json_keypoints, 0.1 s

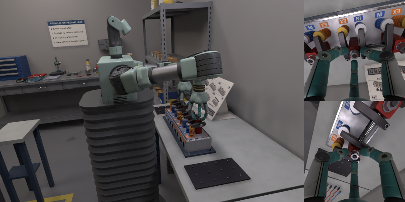R 423 -165 178, 0 0 -100, 100 1 0, 31, tips 0 -23 147, 20 12 146, -21 12 147. L 424 60 178, 0 0 -100, -35 94 0, 31, tips 0 24 147, 20 -12 147, -20 -12 146. Base. Camera 34 -1056 625, 15 93 -34, 98 -18 -6
{"right": {"points": [422.9, -165.4, 298.1, 397.8, -165.5, 178.1, 448.5, -165.0, 178.2], "thumb": [0.0, -23.0, 146.5], "index": [19.9, 11.8, 146.4], "middle": [-20.7, 11.9, 146.8]}, "left": {"points": [424.2, 59.5, 297.7, 415.1, 83.5, 177.7, 433.0, 35.7, 177.7], "thumb": [0.0, 23.7, 146.5], "index": [19.8, -11.7, 146.8], "middle": [-20.4, -12.1, 146.3]}, "base": [0.0, 0.0, 0.000]}

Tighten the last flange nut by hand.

{"right": {"points": [422.3, -165.1, 298.8, 397.9, -165.2, 178.8, 446.8, -164.7, 178.8], "thumb": [0.0, -21.1, 146.6], "index": [18.5, 10.9, 146.4], "middle": [-18.7, 10.9, 146.9]}, "left": {"points": [424.6, 59.5, 297.7, 416.0, 82.5, 177.8, 432.9, 36.6, 177.7], "thumb": [0.0, 21.7, 146.5], "index": [17.8, -10.7, 146.8], "middle": [-18.8, -11.1, 146.3]}}
